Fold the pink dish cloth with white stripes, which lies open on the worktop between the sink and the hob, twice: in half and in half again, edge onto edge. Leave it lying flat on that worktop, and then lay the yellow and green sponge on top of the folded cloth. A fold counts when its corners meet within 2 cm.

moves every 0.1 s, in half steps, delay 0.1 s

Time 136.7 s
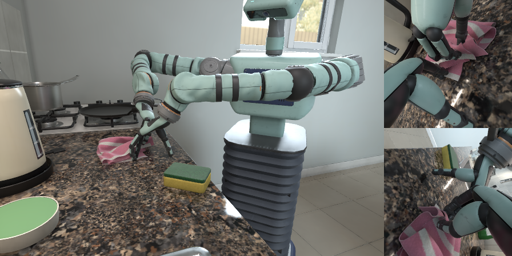C516 R463557412474593473545487411003t513533603i517548605m503549605e447499512 L473563398507600498599493509081t513510603i518412605m504411605e567511402

L505504503
hold
L503504501
Li499498499
hold
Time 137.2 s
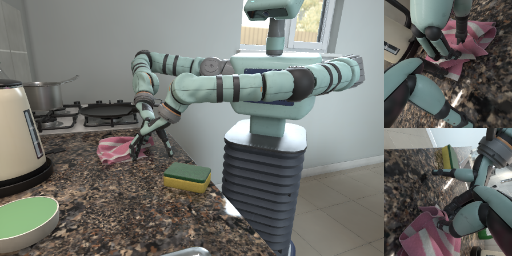C516 R463557412474593473545487411003t513533603i517548605m503549605e447499512 L473563398506600498599494509081t513510603i518412605m504411605e567512402

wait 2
R503496501t500502499 Lm500499500
R501494504t500501500i500498500 Li501497499
R499490504m500499500
R498490507t500501500i501499500 Li501496499
R498490507 Lm500499501
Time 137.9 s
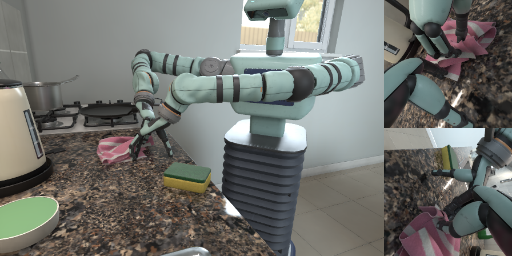C516 R463557412474593473545487411004t513532604i517548605m503548605e447498513 L473563398506600498599494509081t513510603i517412604m504411605e567512402

R498490507
R498490507 Li500501500
R499490509 Li500502501
R498490507
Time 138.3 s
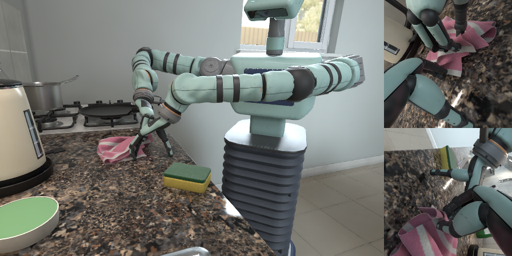C516 R462555414474593473545487412004t513532604i518548605m503549606e448496514 L473563398506600498599494509081t513510603i518409603m504411605e567512402

R498490507t500501500 Lm499499501
R498492507
R499494504
hold
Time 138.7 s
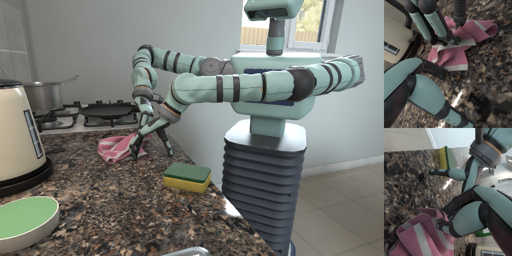C516 R461553415474593473545487411004t513532604i518548605m503549606e449493516 L473563398506600498599494509081t512510603i518410604m503411605e567512402

hold
Lm500498500
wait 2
Rt501505499i499497499m500498499 L506492498
Rt501509497i499494498m500496498 L510478492i500501500m500499500
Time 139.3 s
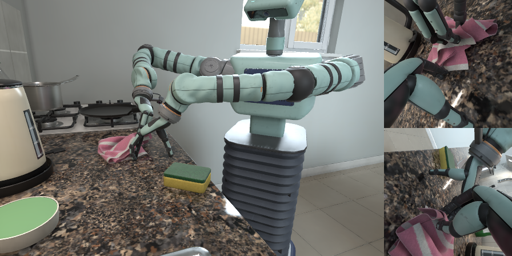C516 R461553416474593473545487411004t512532604i518548605m503548606e449493516 L473563398506600498599494509081t512510603i518411604m503410605e567512402

Rt501510497i499493498 L520460483m500501500
R507496502 L532446477500504500500t500496501i500502501m500504500
R513500500501500502500 L551440470499512503500t500493502i500504501m500502500e544464450
R516508497503500503500t501510496m501496498 L568436465497518503500t500489502i499507502m500502500
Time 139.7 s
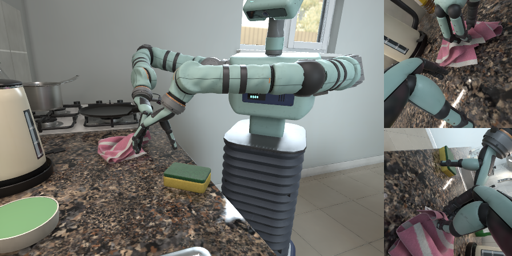C516 R461553416474593473545487412002t512533604i517547605m503548605e449493516 L478554394506600498600494507081t513509604i518412605m503411605e571507397

R519512494503500503500 L579442465499520503500t500494501i500506501m500504500
R518512492501502504500 L585448470499520504500t500496500i500505500m500507500
R519512494501502504500 L585456476499520504500t500499499m500511500
R522510497503502503500 L582462481499520503500t500496499i500504499m500511500
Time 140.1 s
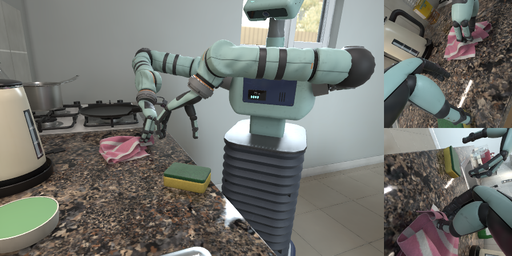C516 R464556414472593475544490411002t512533604i517547605m504548605e447497514 L494542387502600495600498492070t513501605i518420606m503417605e588501383

R522512497503500503500 L571470487499520503500t500497500m500505500
R520512498501500504500 L556476490499518503500t500495500i500504500m500505500
R516516499501502504500 L532486494498512501500t500499500i500501500m500501500
R513516500503502503500 Lt500495500i500503500m500502499
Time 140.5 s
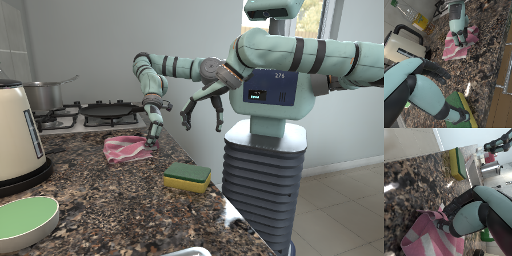C516 R468560413469592477544492411002t512533604i517547605m504548605e446502511 L508537384498600493598500479059t513496605i518424605m503426605e603499376

R508512499503502503500 Lt500499500m500502500
R506508500501500504500 Lt500498500m500501500
R505504503501500504500 Lt500494500i500505500m500503500
Lt500499500i500502500m500501500
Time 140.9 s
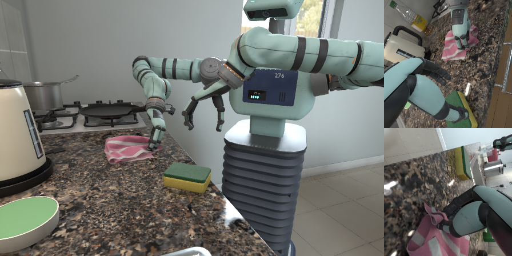C516 R469562413467592479544495410002t512533604i517547605m504548605e446505509 L508537384499600493598500478055t513494605i518426605m503427605e604499376

R503500501
hold
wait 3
L501498502
hold
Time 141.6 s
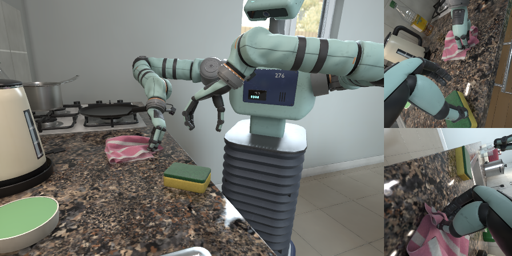C516 R469562413466592479543495410002t512533604i517547605m504548605e446505508 L508537384499600493598500478052t513493605i518429605m503428605e604499376

hold
hold
R504500501497496499500t501509497
R506500500497490499500t501504499i500498499m500499500
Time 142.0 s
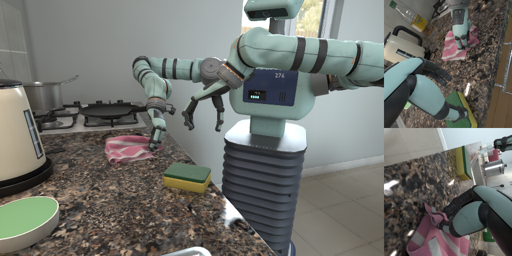C516 R469562413466592479544495410002t512533604i517547605m504548605e446505508 L508537384499600493598500478052t513493605i518429605m503428605e603499376

R506500500500484500500t501496500i501504500m499503500
R508500497500482500500t500496500
R508498497500484500500t501491500i501509500m499507500
R506498498503486501500t501494500i500506501m500503500
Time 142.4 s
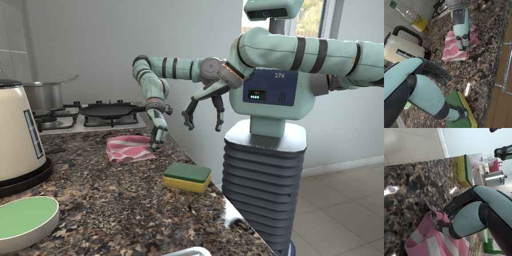C516 R471563412470592474554494416008t512529604i518549604m503550605e446505509 L508537384499600493598500478052t513493605i518429605m503428605e603499376

R505500496503488501500t501490500i500511501m500506500
R508500497500490500500m500503500
R506500498500492500500t501489500i500512500m500506500
R506500498503494501500m500503500
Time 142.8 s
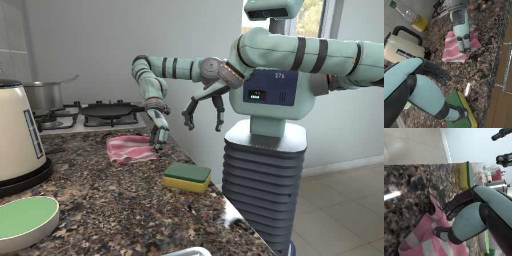C516 R472563412471592473561495421024t512521604i518558605m503556605e446504508 L508537384499600493598500478052t513493605i518429605m503428605e603499376

R505500496503494501500t501490500i500510500m500506500
R505500496500494500500t501491500i500508500m500505500
R506500498500494500500t501491500i501508500m500506500
R506500498 L503496501
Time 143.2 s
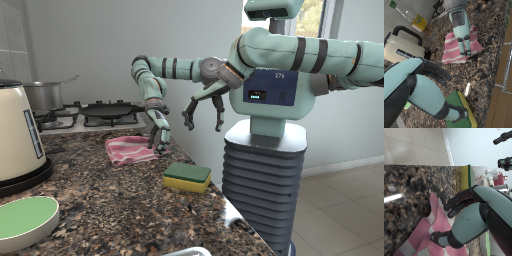C516 R473563411472592472564496423041t512512604i517568605m503562605e445505507 L508537384499600493598500478052t513493605i518429605m503428605e603499376

R504498499500498500500t502495500i500498500
Rt502505501m500498500
Rt502513500i499492500m500496499
Rt501502501i500498500m500501500
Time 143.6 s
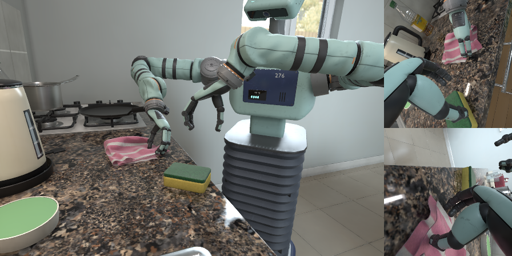C516 R473563410472592472565497424044t512510604i518568605m503564605e445505506 L508537384499600493598500478052t513493605i518429605m503428605e603499376

Rt501502500i500498500m500499500
Rt501506500i500495500m500497500
Rt502509499i500493500m500495500
Rt502507500i500495500
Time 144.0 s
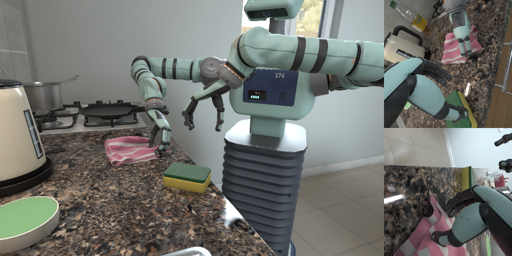C516 R473563410472592472565497424034t511516604i517563605m503561605e445505506 L508537384499600493598500478052t513493605i518429605m503428605e603499376

Rt502505500i500497500m500497500
Rt501502500i500498500m500497500
Rt501500500
Rm500498500
hold
